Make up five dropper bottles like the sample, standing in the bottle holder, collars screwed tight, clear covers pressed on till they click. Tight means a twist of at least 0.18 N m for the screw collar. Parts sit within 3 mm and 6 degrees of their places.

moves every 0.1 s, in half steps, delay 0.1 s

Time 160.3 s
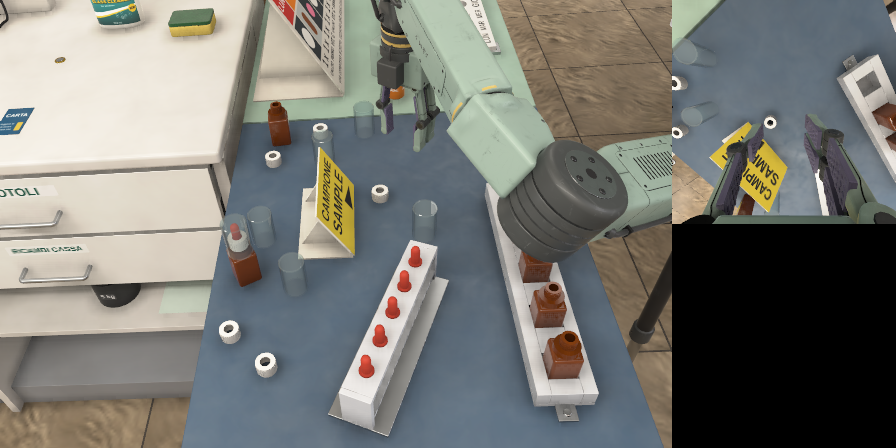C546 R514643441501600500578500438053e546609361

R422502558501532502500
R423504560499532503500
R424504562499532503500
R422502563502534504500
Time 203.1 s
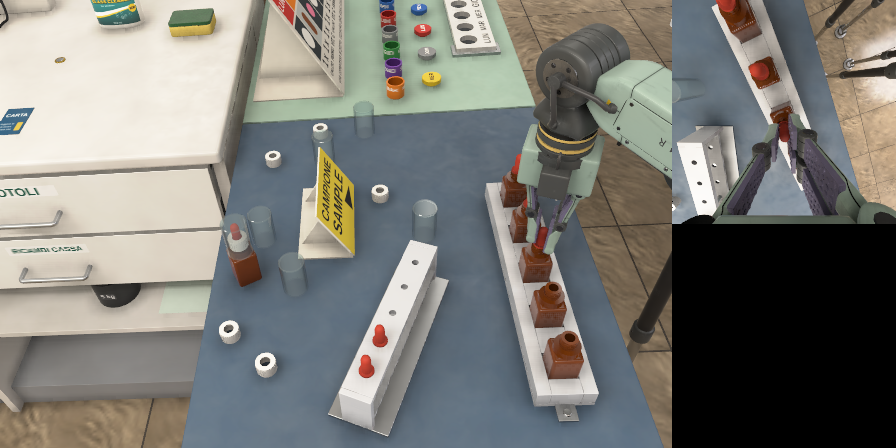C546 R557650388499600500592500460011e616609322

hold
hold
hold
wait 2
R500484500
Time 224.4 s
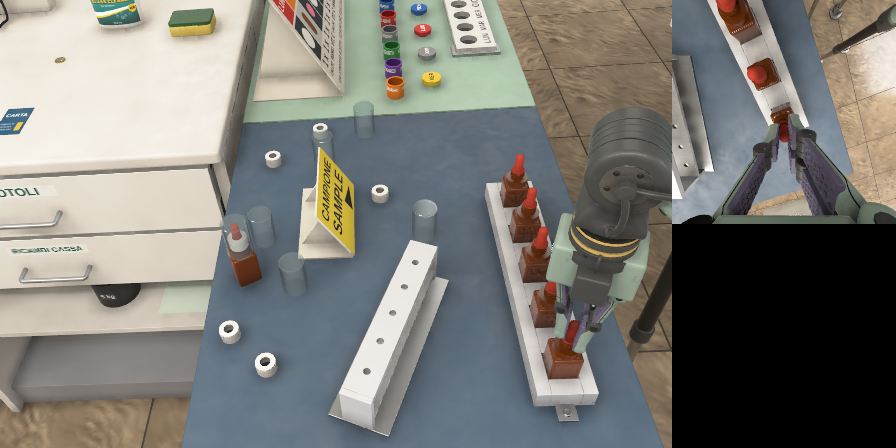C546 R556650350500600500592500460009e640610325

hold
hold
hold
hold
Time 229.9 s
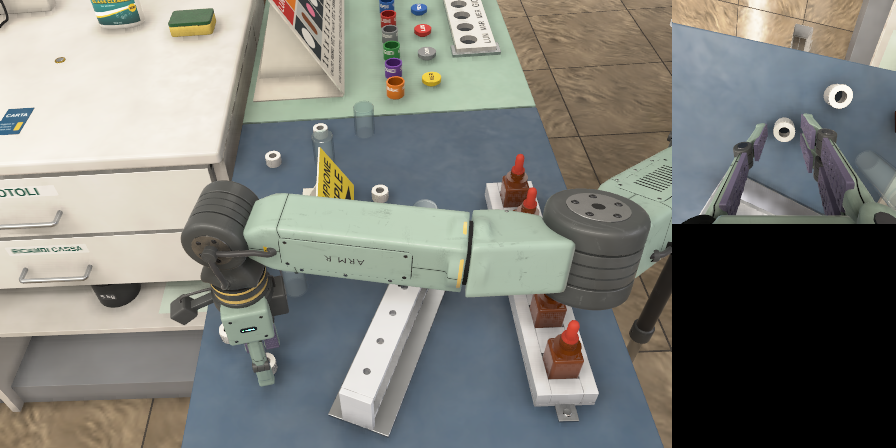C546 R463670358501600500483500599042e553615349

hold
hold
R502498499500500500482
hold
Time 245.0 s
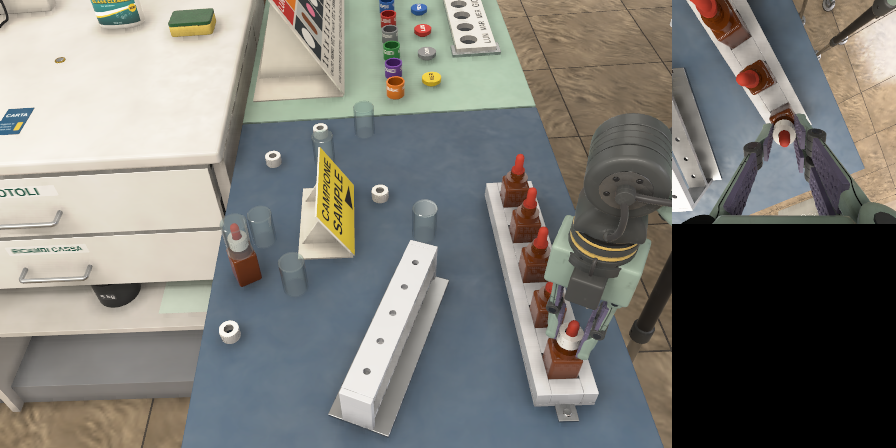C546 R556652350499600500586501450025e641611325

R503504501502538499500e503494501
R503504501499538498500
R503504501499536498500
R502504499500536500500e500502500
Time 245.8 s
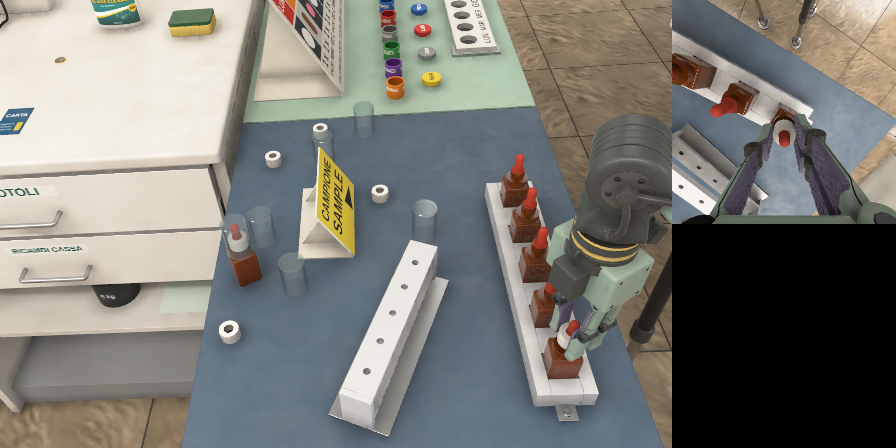C546 R557652350499600500547500412025e641611325

R502506499500538500500
R500506500500536500500
R500506500499536498500e497500499
R500504500499538498500e505484506
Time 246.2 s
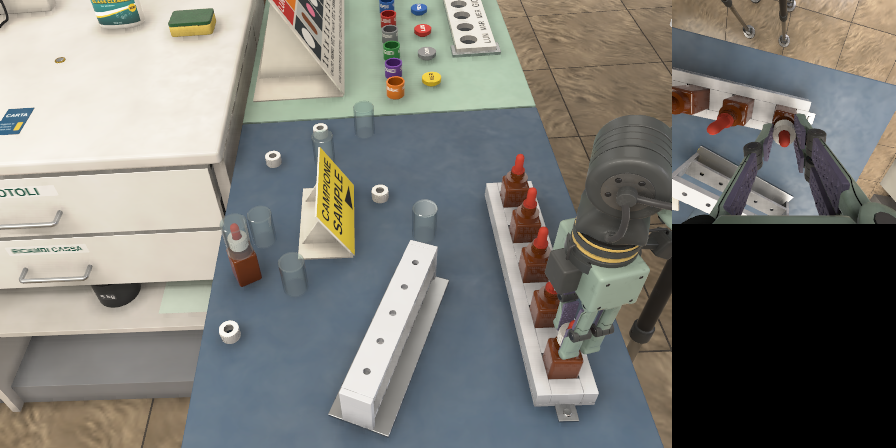C546 R557652350499600500518500402025e640615323

R503504501500538500500e504494503
R502504499500536500500e498512496
R502504499499534498500e493518495
R502504499501522497500e494512496
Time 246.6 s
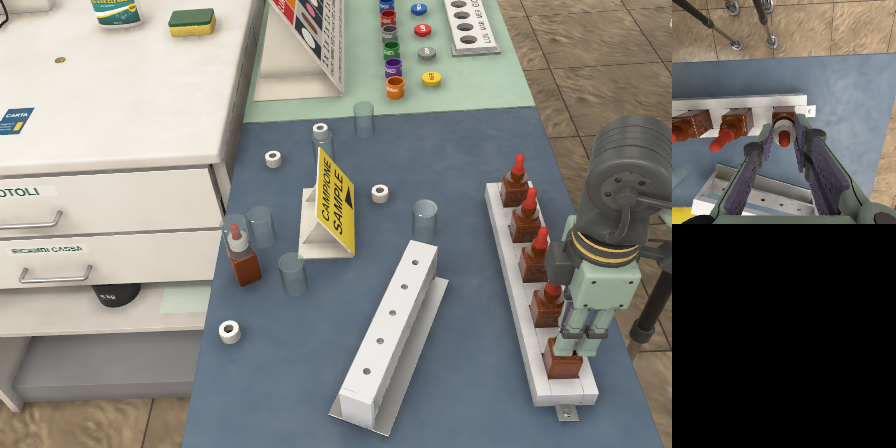C546 R557652350499600500491500400025e640614324

hold
hold
hold
R500504500500500500513
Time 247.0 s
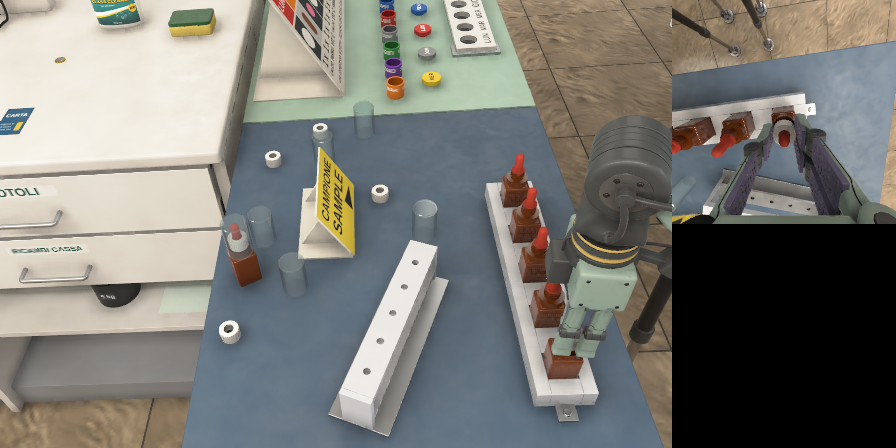C546 R557652350500600500484500401025e640615323

hold
hold
R500500500
hold
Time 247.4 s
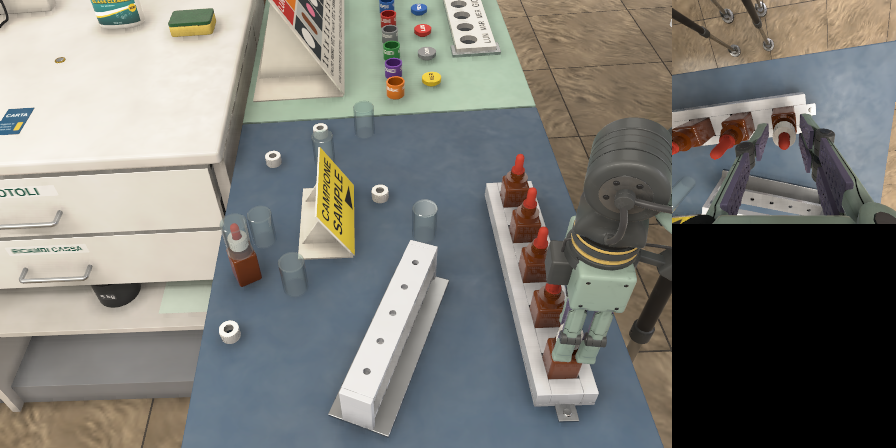C546 R557652350500600500484500401039e640616323

hold
R497498499500496500500
R497498499500478500500
R499500498500454500500
R502500499500428500500
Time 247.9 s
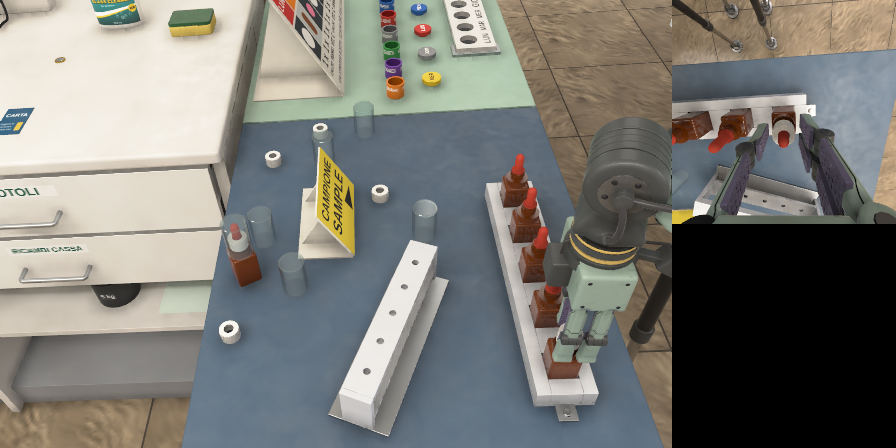C546 R556652350500600501491500400038e640615323

R500500500500408500500e518448522
R500500500500400500500e515450522
R500500500500400500500e507478510
R500502500500402500500e501500502
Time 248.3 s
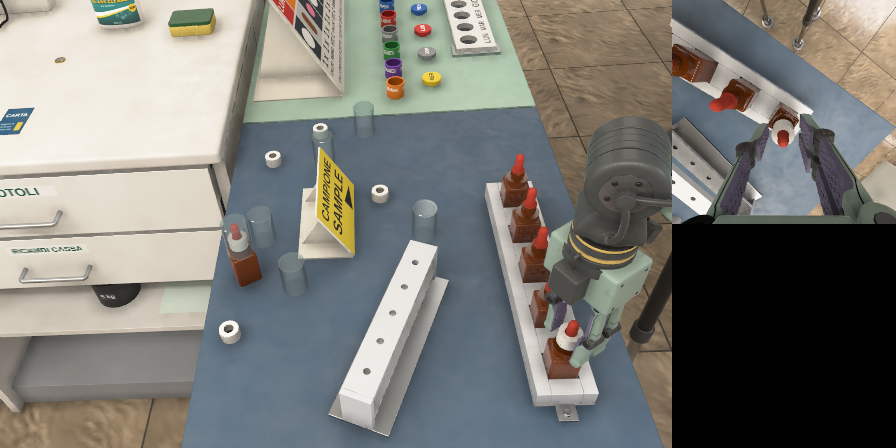C546 R556652350500600500553500415038e643605327

R500502500500402500500e502496504
R500500500500402500500e500502500
R500498500501400502500e502498499
R498500501501400502500e500500500
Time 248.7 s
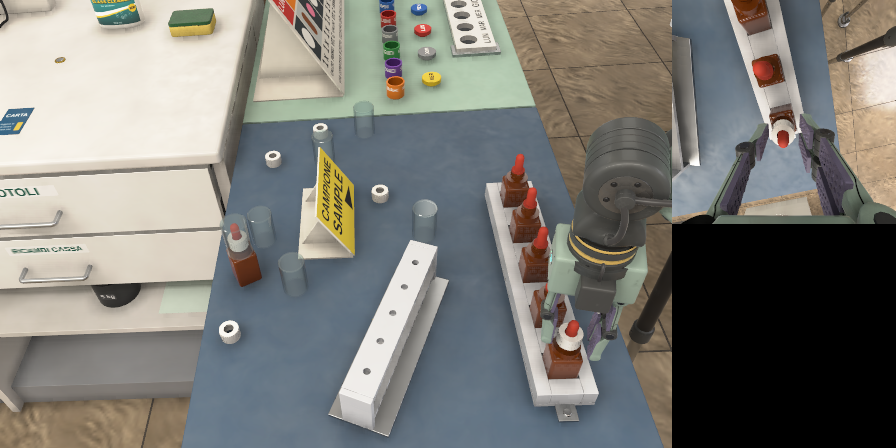C546 R557652350500600500598500482038e643605328

R498500501500398500500e497500499
R500500500500402500500e496504497
R500500500500402500500e498504496
R501502502500398500500e498506496
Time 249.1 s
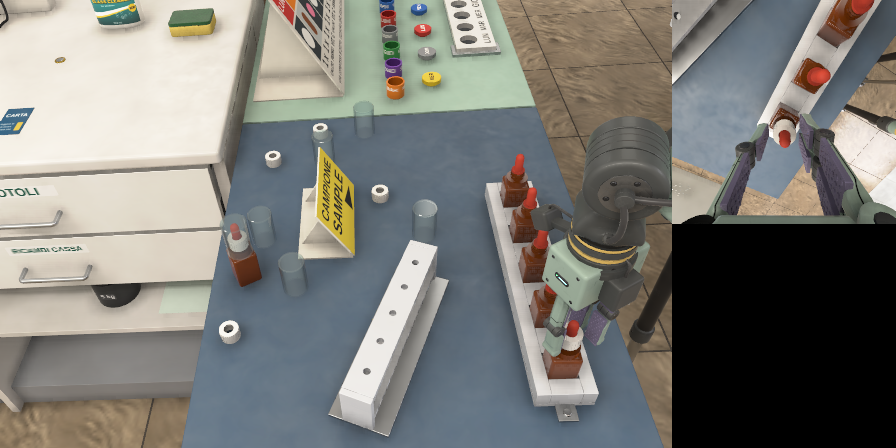C546 R556652350500600499584501554038e643605328

R501500502500400500500e501498502
R500498500500402500500e500500500
R500498500500400500500e501498502
R500500500500400500500e501498502
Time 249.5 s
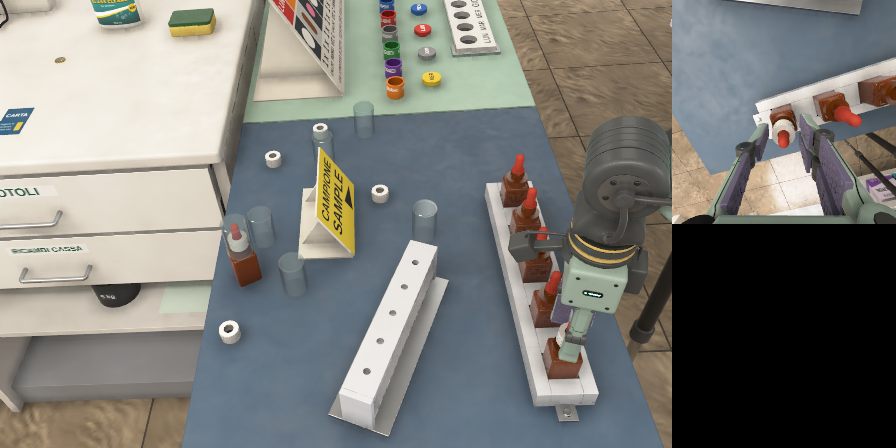C546 R556652351500600500524500597038e643605327

R502500499500398500500e500502500
R500500500500400500500e503496501
R500500500500400500500e500502500
R502500499500400500500e501500502
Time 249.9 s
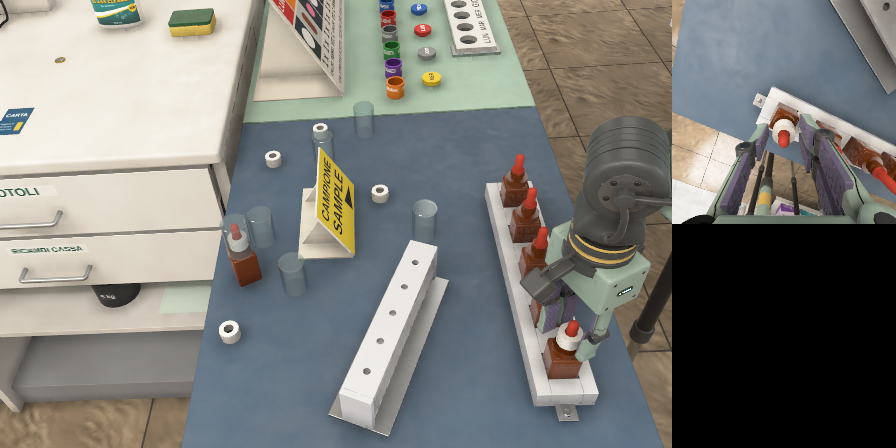C546 R556652350500600500451500587038e643604328

R499500498500398500500e502500499
R499500498500400500500e499500498
R500502500500402500500e501496502
R500500500500400500500e500502500
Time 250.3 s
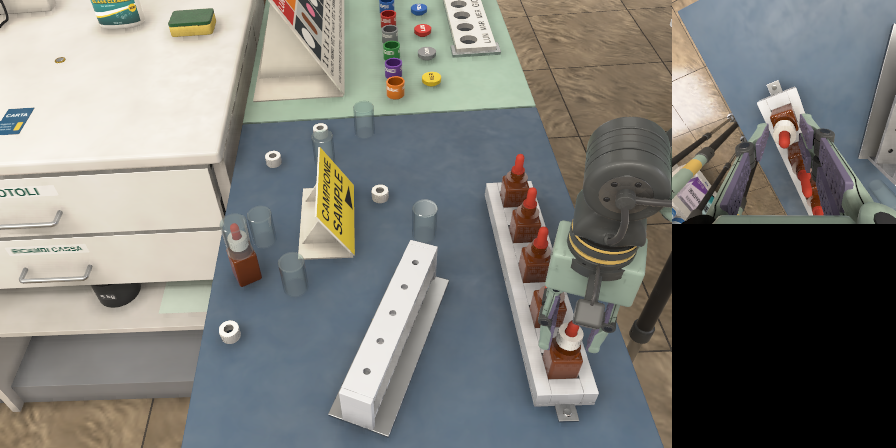C546 R556652350500600500404500529038e643605328

R500500500500400500500e497510495
R500500500500398500500e499502498
R500500500500404500500e501496502
R500500500500420500500e501498502
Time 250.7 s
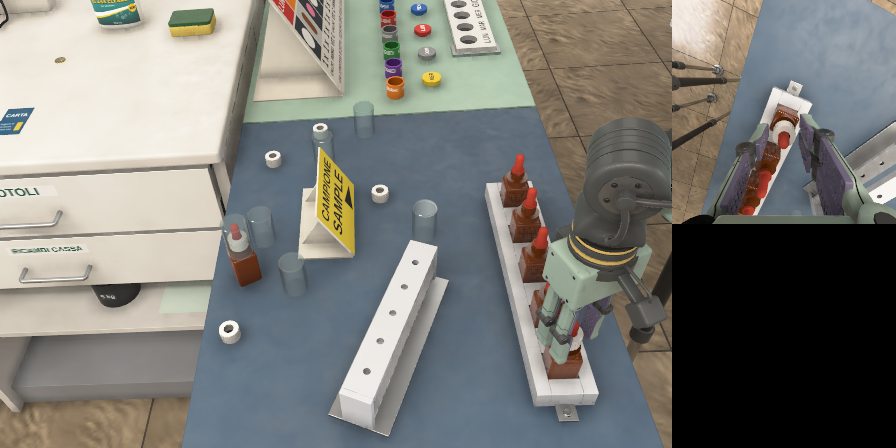C546 R556652350500600500411500455038e643605327

R500500500500442500500e503492505
R500500500500468500500
hold
hold
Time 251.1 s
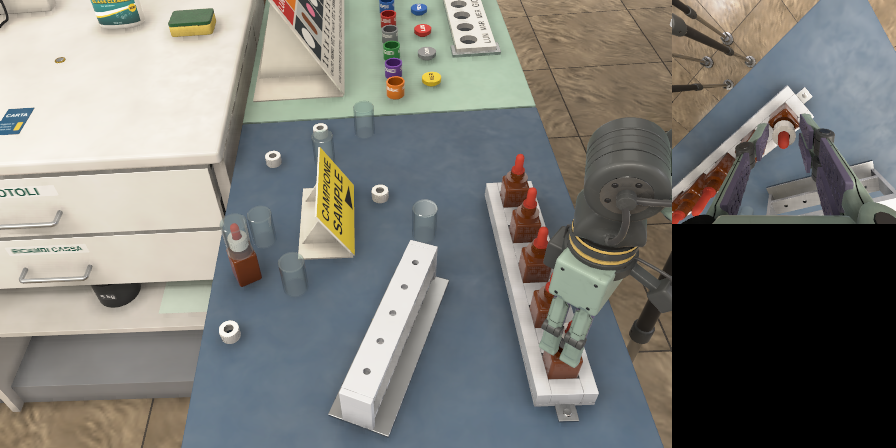C546 R556652350500600500433500426038e643603329

R500500500500500500484
hold
hold
hold
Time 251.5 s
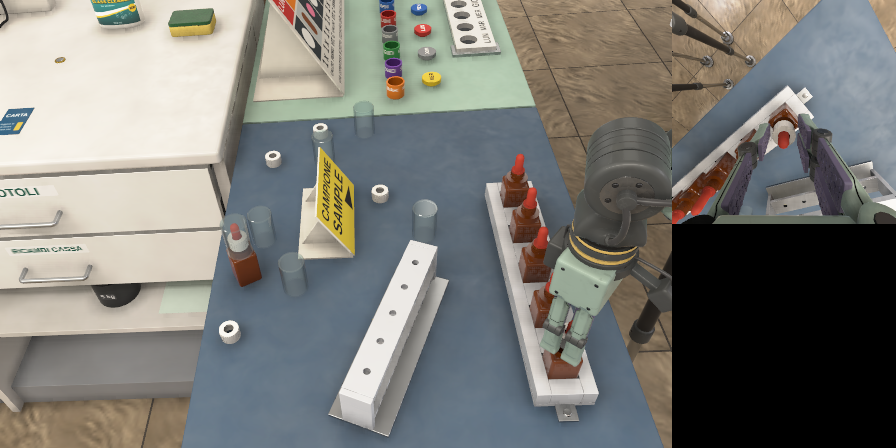C546 R556652350500600500433500426031e643603329

hold
hold
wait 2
R500500500500516500500
R499500498500532500500
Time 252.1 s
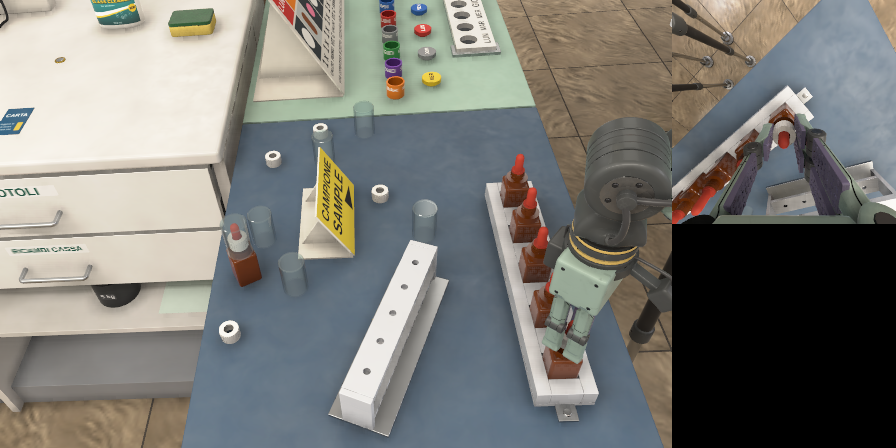C546 R556652350500600500433500426025e643603329

R499500498500538500500
R499500498500538500500
R502500499500538500500
R502502499500538500500
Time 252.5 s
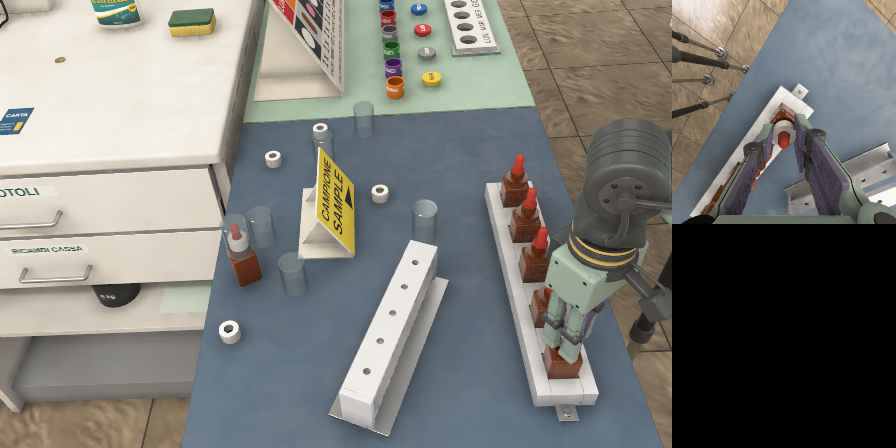C546 R556652350500600501416501446025e642607327

R500502500500538500500
R498502501500538500500
R498502501500536500500e500496500
R500502500500536500500e504486505
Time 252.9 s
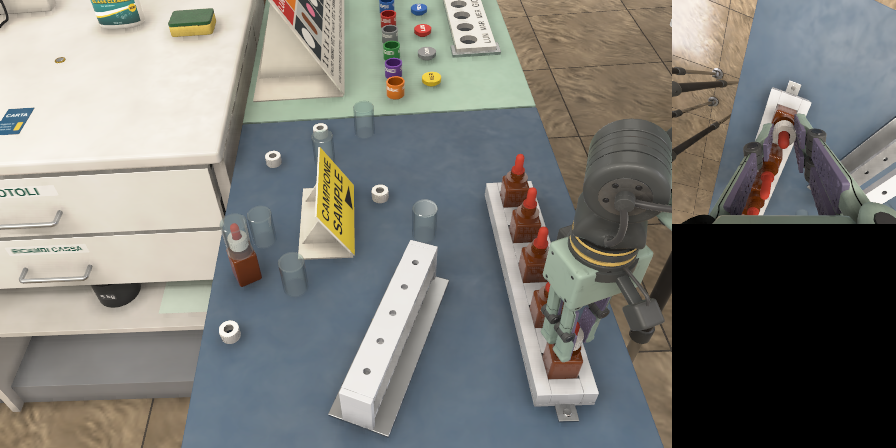C546 R556652350500600501404500472025e641611325

R500502500500536500500
R500502500500538500500
R500502500500538500500e496510497
R500502500500536500500e505488506
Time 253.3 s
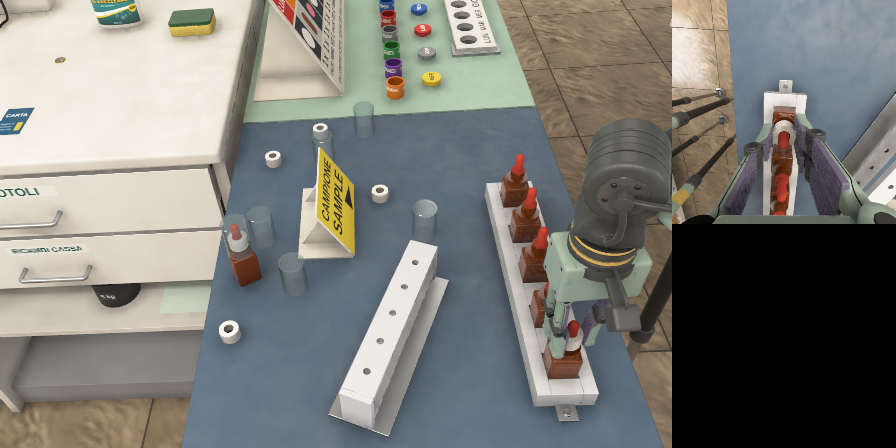C546 R556652350500600501400500500025e641611324

R500502500500536500500e503490505
R500502500500538500500
R500502500500538500500
R500500500500538500500e499500498
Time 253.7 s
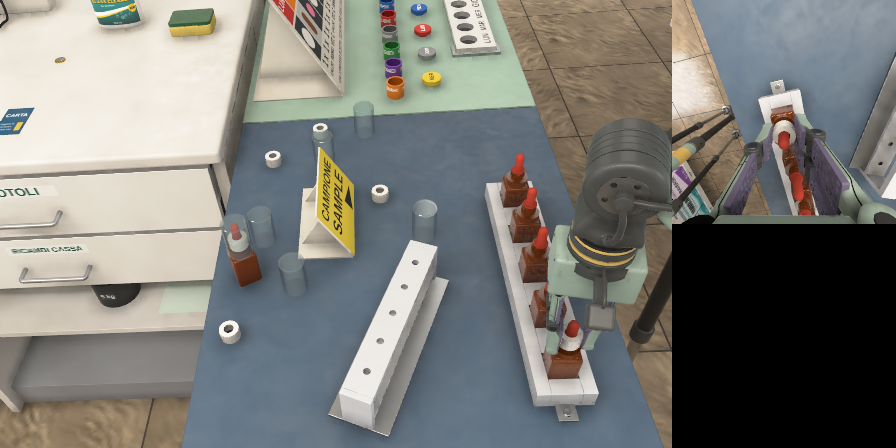C546 R556652350500600500404500528025e641611325

R500500500500538500500e505484506
R500502500500538500500e501492502
R500500500500538500500e494512496
R500500500500536500500e493514495
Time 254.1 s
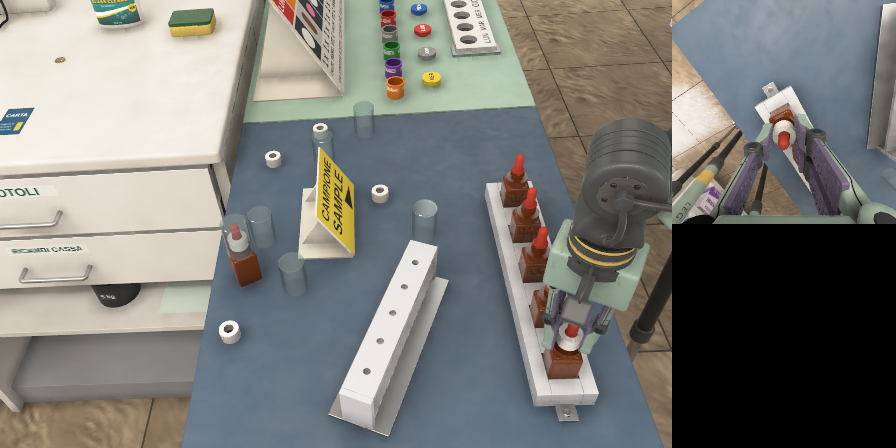C546 R556652350500600500416500554025e641610325

R500500500500536500500e502492504
R500502500500538500500e503484505
R500500500500538500500e497502499
R500500500500538500500e496512495
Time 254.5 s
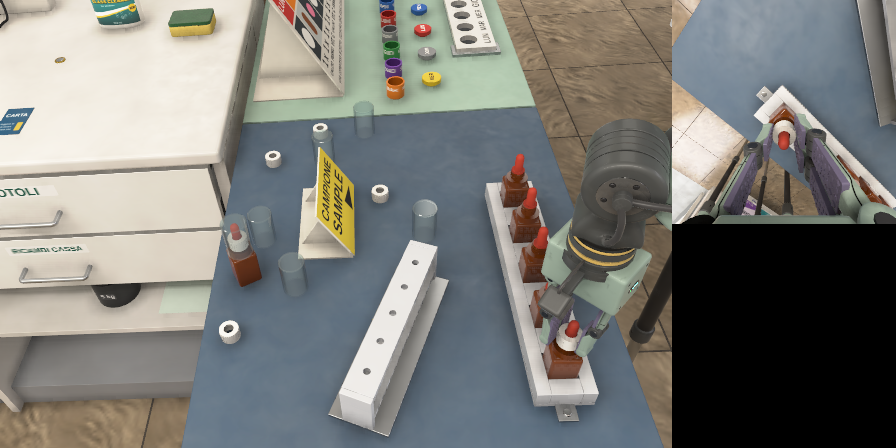C546 R556652350500600500434500575025e641610325

R500502500500536500500e503492505
R501502502500536500500e505486506
R501502502500538500500
R500502500500538500500
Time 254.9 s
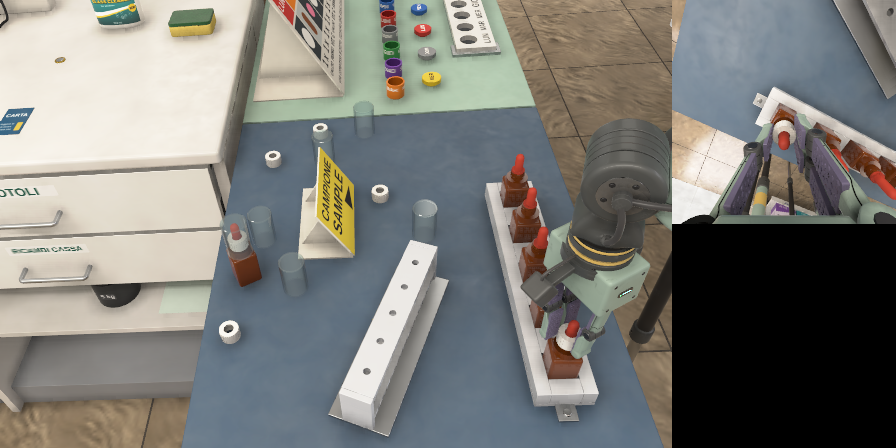C546 R556653350500600500458500591025e641610325

R500500500500536500500e496506497
R501500502500538500500e504486507
R498500501500538500500e503488505
R498500501500536500500
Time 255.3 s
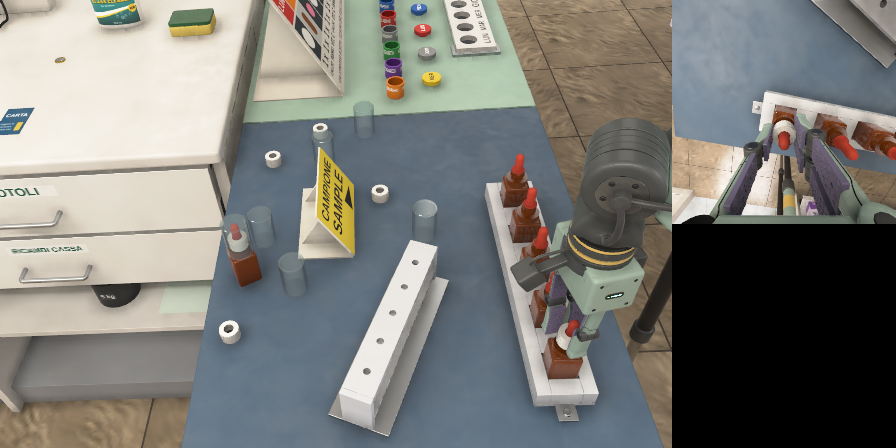C546 R556653350500600500486500599025e641610325

R500500500500536500500
R500500500500538500500e500502500
R500502500500538500500e505486506
R500502500500536500500e503496501
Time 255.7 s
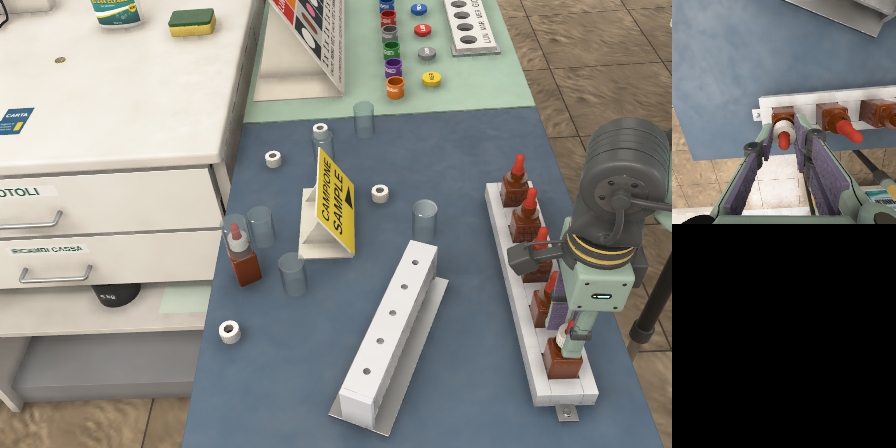C546 R556653350500600500514500599025e640611325

R500502500500538500500e497512495
R500502500500538500500e495514494
R500502500500536500500e502492504
R500500500500536500500e505486506
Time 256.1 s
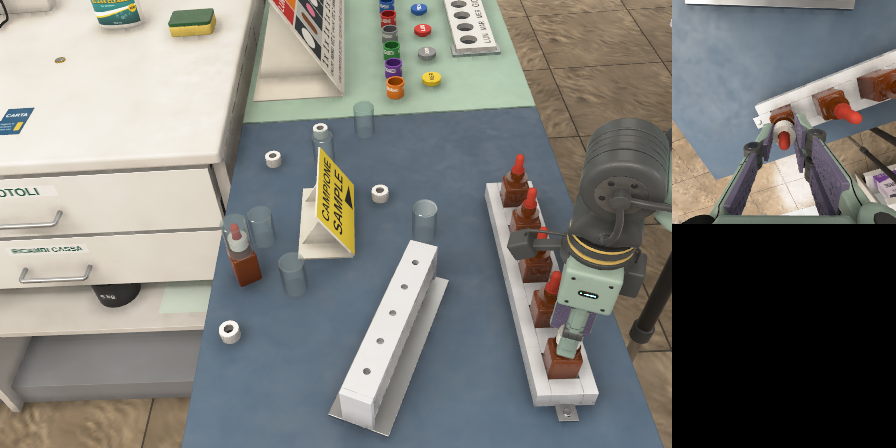C546 R556653350500600500541500591025e640612324

R501500502500538500500e500502500
R501500502500536500500
R500500500500522500500
hold
